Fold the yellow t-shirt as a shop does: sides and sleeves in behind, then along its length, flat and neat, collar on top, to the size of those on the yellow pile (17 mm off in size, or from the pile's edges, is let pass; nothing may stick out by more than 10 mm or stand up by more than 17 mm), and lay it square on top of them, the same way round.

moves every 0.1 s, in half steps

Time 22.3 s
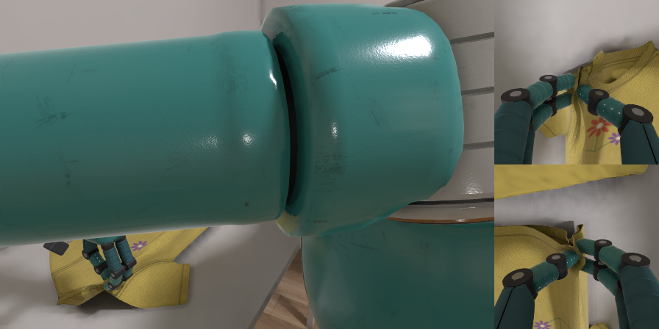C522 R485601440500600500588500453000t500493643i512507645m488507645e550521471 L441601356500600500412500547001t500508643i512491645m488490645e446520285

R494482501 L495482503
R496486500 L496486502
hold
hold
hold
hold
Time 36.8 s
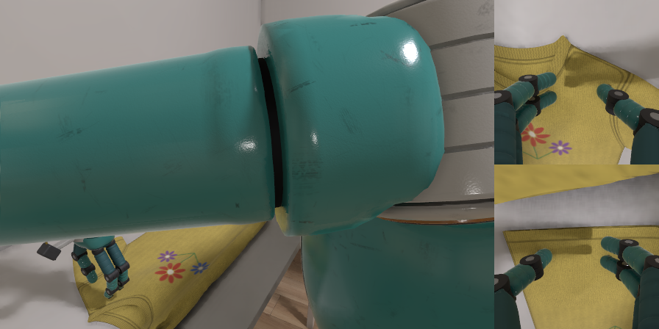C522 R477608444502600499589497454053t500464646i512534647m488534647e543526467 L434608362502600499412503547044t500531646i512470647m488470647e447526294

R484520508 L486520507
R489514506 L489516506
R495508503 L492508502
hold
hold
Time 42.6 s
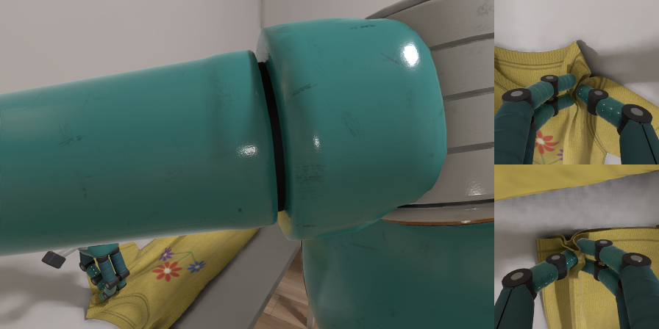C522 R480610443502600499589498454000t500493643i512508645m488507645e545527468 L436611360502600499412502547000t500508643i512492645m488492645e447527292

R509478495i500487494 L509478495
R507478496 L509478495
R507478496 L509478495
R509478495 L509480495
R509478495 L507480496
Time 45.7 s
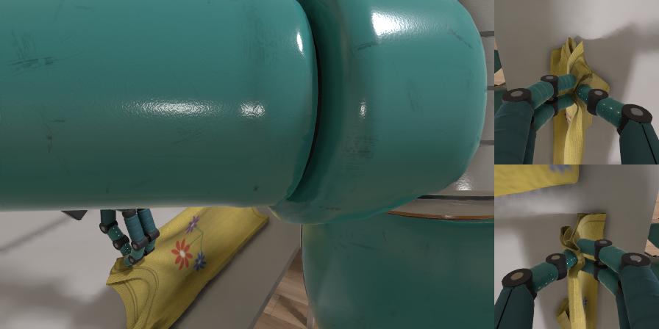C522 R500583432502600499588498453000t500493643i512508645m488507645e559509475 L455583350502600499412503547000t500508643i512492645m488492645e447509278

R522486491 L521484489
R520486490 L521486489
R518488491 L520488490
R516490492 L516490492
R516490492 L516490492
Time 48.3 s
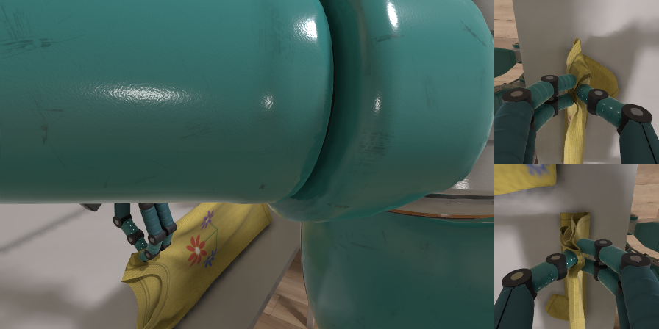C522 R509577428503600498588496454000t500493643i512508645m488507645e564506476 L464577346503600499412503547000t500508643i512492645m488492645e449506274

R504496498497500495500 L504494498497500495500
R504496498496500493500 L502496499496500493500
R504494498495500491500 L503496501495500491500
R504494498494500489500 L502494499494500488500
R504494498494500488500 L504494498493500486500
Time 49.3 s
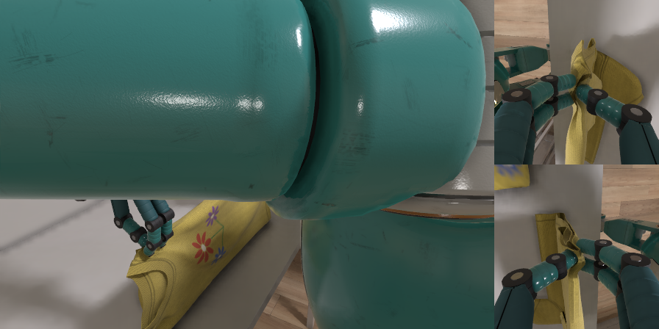C522 R511575427525596486585471455000t500493643i512508645m488507645e558507474 L466575345525596487415529545000t500507643i512492645m488491645e447508279

R502498499491500482500 L500498500492500484500
L500500500494500489500i500514494
hold
Lt500483491
hold
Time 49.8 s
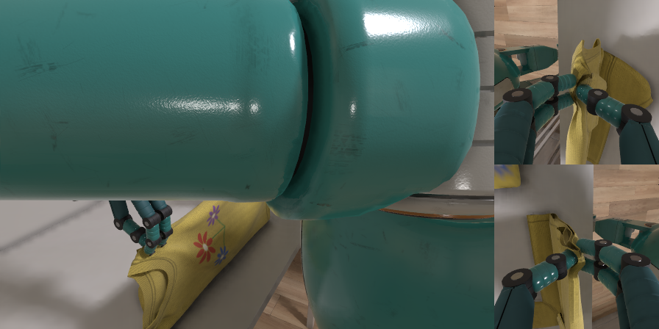C522 R511574427533593482582463457000t500494643i512508645m488507645e556508474 L466574345533593483418538544000t500507643i512492645m488492645e447509281

hold
hold
Lt500482490
hold
hold
Lm500515493
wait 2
R495504503 L496504500
R492508506 L490508503
R490510507 L488512506e497498508
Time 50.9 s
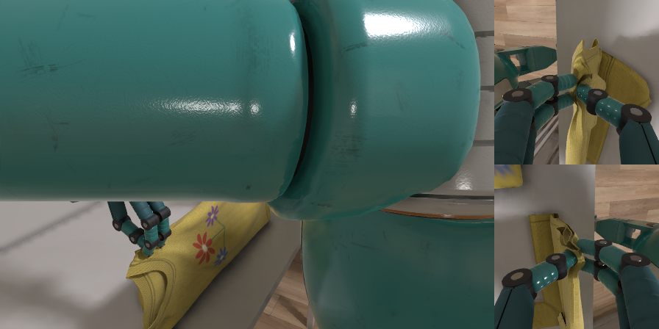C522 R510575427533593482582463457000t500493643i512508645m488507645e555509473 L465575345533593483418537543000t500507643i512492645m488492645e447510281

R488510508e489498497 L488512506e498498510
R486510507 L486512507e498504510
R484510508500500500500 L486510507e499508507
R484514508 L486514507
R482516509 L484516508
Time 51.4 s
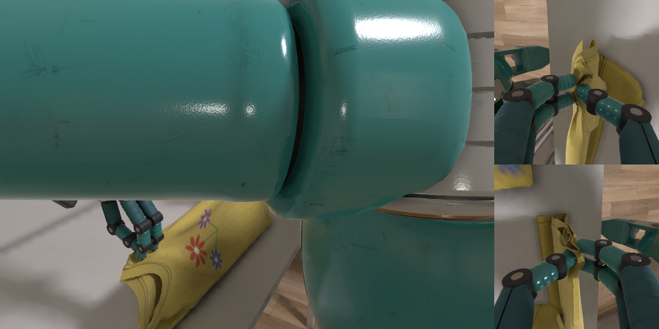C522 R507578429533593482582462457000t500493643i512508645m488507645e553510473 L462578347533593483418538543000t500507643i512492645m488492645e446511284

R482516509 L484516508
R484518508 L484518508
R484520508 L481518507
R482520509 L483520507
R482520509 L484520508
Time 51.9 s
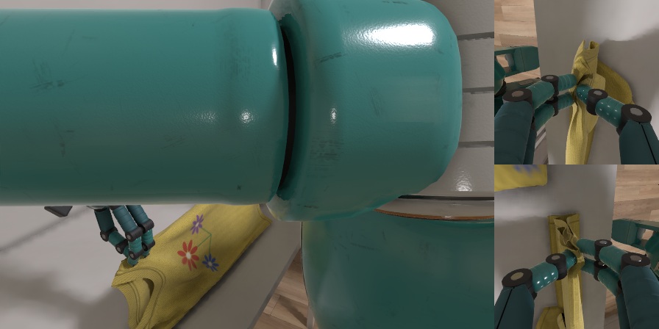C522 R502583432533593482582462457000t500493643i512508645m488507645e549513471 L457583349533593483418538544000t500507643i512492645m488492645e446514287

R482522509 L482522509
R485522510 L482522509
R485522510499500498500 L484522508500500500500
R484522508 L484522508499500498500
R484524508 L483522511
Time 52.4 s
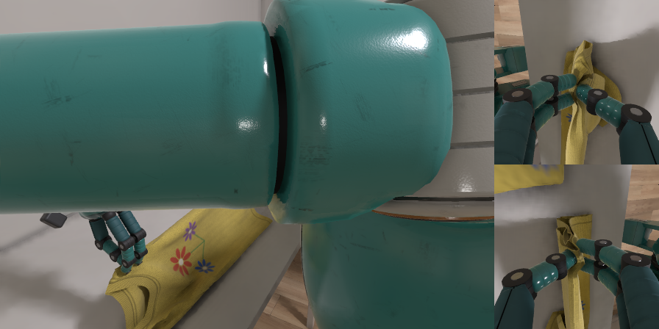C522 R497589434534592482582461457000t500493643i512508645m488507645e546517469 L452589352534592482418538543000t500507643i512492645m488492645e446518291

R482524509 L483524511
R482522509499500498500 L484524508500500500500
R484522508 L484524508499500498500
R484522508499500498500 L484522508
R484524508 L484522508499500498500
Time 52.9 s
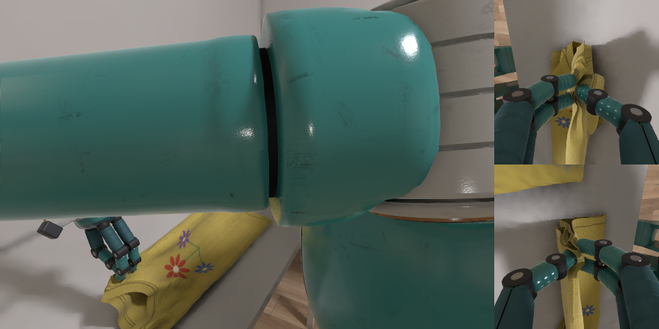C522 R493595436535592481581460457000t500493643i512508645m488507645e541521467 L448595354535592482419540543000t500507643i512492645m488492645e446522296

R486522507501500497500 L483522507499500498500
R486522507 L485522506
R486520507499500498500 L485520506499500498500
R486520507 L485520506
R486518507499500498500 L486518507
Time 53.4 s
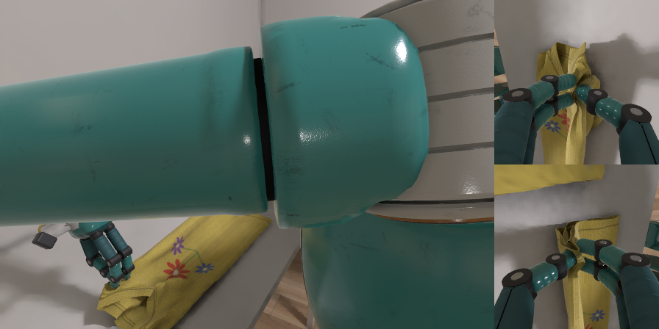C522 R489601439537591480580458458000t500493643i512508645m488507645e537525464 L444601356537591481420542543000t500507643i512492645m488492645e447526301

R486516507 L486516507
R486516507 L488516506499500498500
R487516505500500500500 L490516507
R489514506 L490514507
R489512506499500498500 L489512506
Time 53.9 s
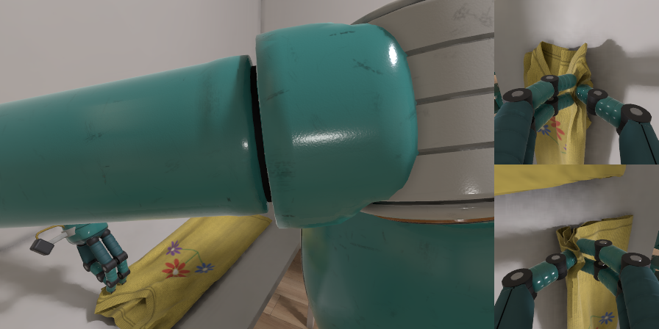C522 R485605440538590480580457458000t500493643i512508645m488507645e533528460 L440605358538590480420543542000t500507643i512492645m488492645e448529306

R489510506 L491510505
L495506503499500498500
hold
hold
hold
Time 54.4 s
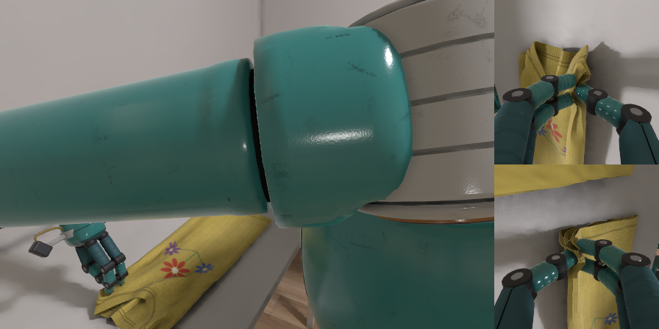C522 R484607441539590479579456458000t500493643i512508645m488507645e532530459 L439607359539590480421544542000t500507643i512492645m488492645e449530308

hold
R498502501 L496502502
R495506503 L495504503
R493508504 L493504504
R493506504 L491506505
R493506504 L491506505
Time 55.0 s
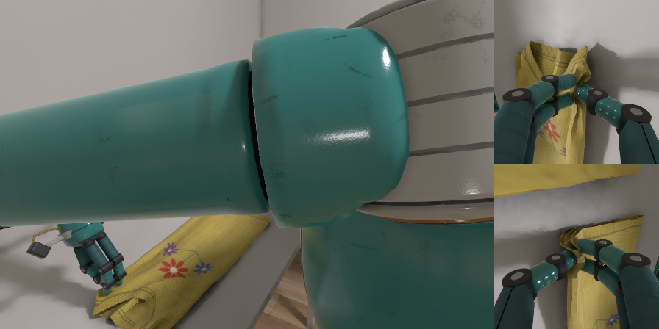C522 R483608441539590479579456458000t500493643i512508645m488507645e530530458 L438608360539590480421544542000t500507643i512492645m488492645e449531310

R491508505499500498500 L491506505
R491508505 L488506504497500499500
R489508506 L488508506
R489508506 L488508508
R489508506 L489506506
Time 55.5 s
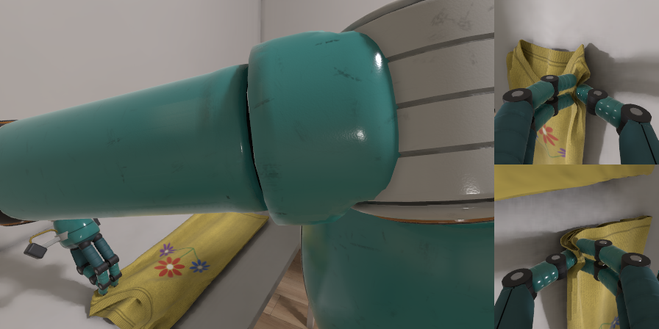C522 R480610443540589479579455458000t500493643i512508645m488507645e527532454 L435609361540589479421545542000t500507643i512492645m488492645e451533315

R491508505 L488506504
R493506504 L491506505
R495506503 L493506504
R495506503499500498500 L493504504
hold
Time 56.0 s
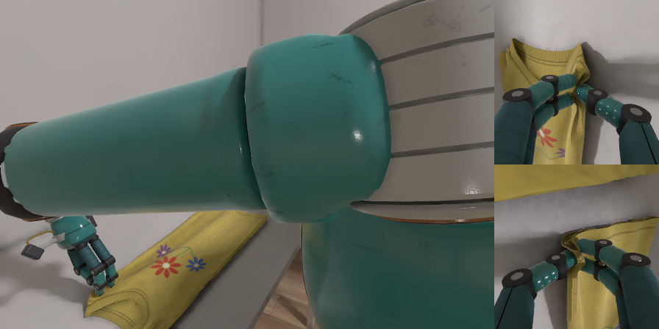C522 R478612444540589479579455458000t500493643i512508645m488507645e525534451 L433611362539589479421545542000t500507643i512492645m488492645e453534319

hold
hold
hold
L500500500499500498500
hold
L500500500
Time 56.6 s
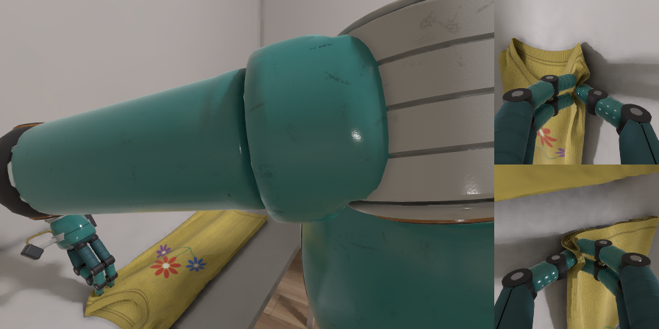C522 R478612444540589478579454458000t500493643i512508645m488507645e525534451 L432611362540589478421545542000t500507643i512492645m488492645e453535320

hold
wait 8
R498500501501500502500 L498500501501500502500
L495500503
R497500504502500504500 L493500504502500504500
L495502503
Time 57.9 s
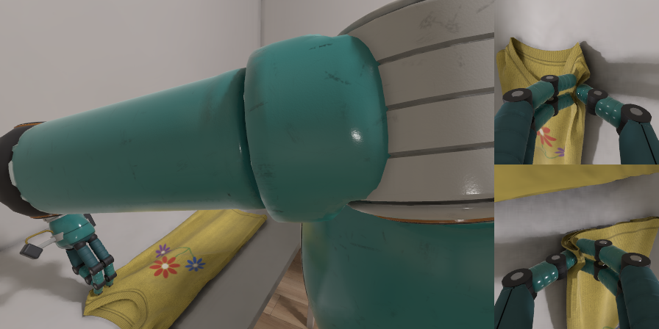C522 R478612444539590479579456458000t500493643i512508645m488507645e525534451 L431611363539590479421544542000t500507643i512492645m488492645e453534320

R496500502502500504500 L495502503502500504500
R496502502502500504500 L495502503502500504500t500483491
R495502503504500507500t500511494i500491496m500491496 L493502504504500507500t500488494i500509496m500510496
R491502505506500511500t500499500i500501500m500501500 L491500505506500511500t500500499i500500499m500500499
R489500506506500512500t500488503i500510502m500510502 L491500505506500512500t500511502i500491501m500491501
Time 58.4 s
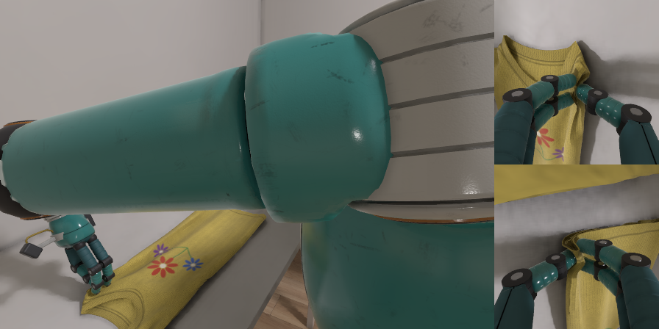C522 R476612445534592482582462457000t500493643i512508645m488507645e527533453 L430612364533592482418538543000t500508643i512492645m488491645e452533318

R491498505506500512500t500490503i500508502m500509502 L489500506506500512500t500509502i500492501m500493501
R492498506506500512500t500484502i500513501m500514501 L487500505506500512500t500515503i500486502m500487502
R490500507506500512500t500494501i500505501m500505501 L488498506509500513500t500507501i500494501m500494501
R488500506507500514500t500493500i500507500m500507500 L489498506507500514500t500507500i500493500m500493500
R487498505507500514500 L489500506506500512500i500497500m500497500
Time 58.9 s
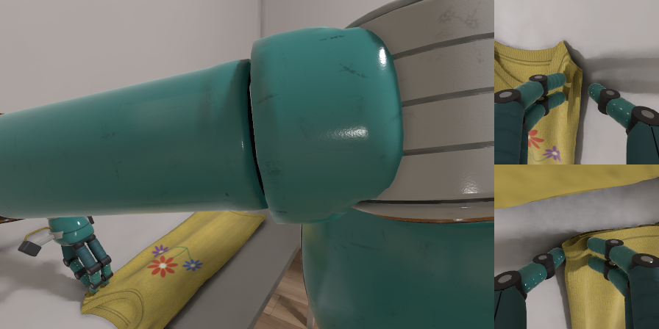C522 R474612447524596488585473455024t500479646i512519647m488520647e530530457 L427612366523597488415526546024t500521646i512480647m488480647e450531312

R488498506507500514500t500495500i500505500m500505500 L489500506506500512500t500504500i500495500m500495500
R488498506506500512500t500497500 L488500506507500514500t500504500i500496500
R486498507506500512500t500496500i500505500m500505500 L486498507507500514500t500504500i500495500m500495500
R484496508507500514500t500497500 L486496507507500514500t500504500
R488496506507500514500t500496500i500504500m500504500 L488494506507500514500t500504500i500496500m500496500
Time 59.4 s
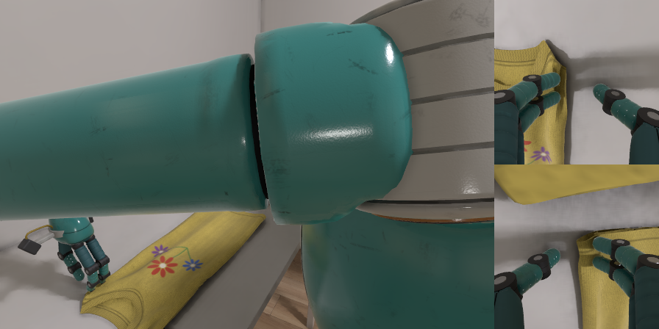C522 R469612449510599495588489454036t500473646i512526647m488526647e533528460 L422611368509599495412511547037t500527646i512474646m488474647e448528308

R490496507506500512500t500497500i500503500m500503500 L489494506508500512500t500504500i500496500m500496500
R492494506505500509500t500497500i500503500m500503500 L491494505506500508500
R494492501501500506500t500497500i500503500m500503500 L493492504503500505500t500502500i500497500m500497500
R496490500502500504500 L496490502
R498490501502500504500t500498500i500502500m500502500 L500490500501500502500t500502500i500498500m500498500
